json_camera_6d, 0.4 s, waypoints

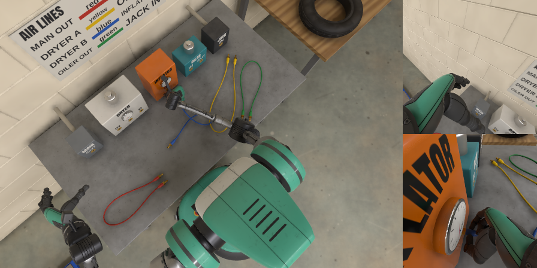R -166 -213 1404, -58 -4 82, 74 -46 50, 3, tips 16 34 106, 18 60 108, 6 43 69, -10 41 60, -21 40 54. L -412 172 837, -8 -60 79, 99 -11 2, 96, tips 15 12 123, 21 -106 124, 4 -106 125, -13 -107 122, -28 -104 102. Base. Camera 1347, 1 -24 -97
{"right": {"position": [-0.166, -0.213, 1.404], "rotation": [-0.350, -0.889, -0.296, 0.738, -0.456, 0.498], "gripper": 0.003, "thumb": [0.016, 0.034, 0.106], "index": [0.018, 0.060, 0.108], "middle": [0.006, 0.043, 0.069], "ring": [-0.010, 0.041, 0.060], "little": [-0.021, 0.040, 0.054]}, "left": {"position": [-0.412, 0.172, 0.837], "rotation": [-0.071, -0.790, -0.609, 0.994, -0.105, 0.020], "gripper": 0.096, "thumb": [0.015, 0.012, 0.123], "index": [0.021, -0.106, 0.124], "middle": [0.004, -0.106, 0.125], "ring": [-0.013, -0.107, 0.122], "little": [-0.028, -0.104, 0.102]}, "base": [0.000, 0.000, 0.000]}

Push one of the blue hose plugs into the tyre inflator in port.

{"right": {"position": [-0.139, -0.190, 1.357], "rotation": [-0.439, -0.841, -0.317, 0.681, -0.541, 0.493], "gripper": 0.014, "thumb": [0.017, 0.026, 0.107], "index": [0.017, 0.066, 0.108], "middle": [0.006, 0.043, 0.074], "ring": [-0.010, 0.040, 0.066], "little": [-0.021, 0.039, 0.059]}, "left": {"position": [-0.412, 0.172, 0.837], "rotation": [-0.071, -0.790, -0.610, 0.994, -0.105, 0.020], "gripper": 0.096, "thumb": [0.015, 0.012, 0.123], "index": [0.021, -0.106, 0.124], "middle": [0.004, -0.106, 0.125], "ring": [-0.013, -0.107, 0.122], "little": [-0.028, -0.104, 0.102]}, "base": [0.000, 0.000, 0.000]}
